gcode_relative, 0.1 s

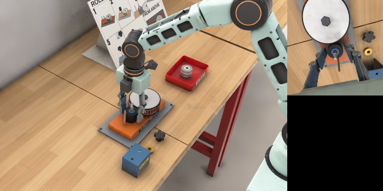R 552 68 925, 0 0 -100, -100 0 0, 58. Base. Camera 27 882 1890, 38 -64 -67, -83 -56 7

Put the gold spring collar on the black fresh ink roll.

G91 G1 X0.1 Y0.2 Z5.9
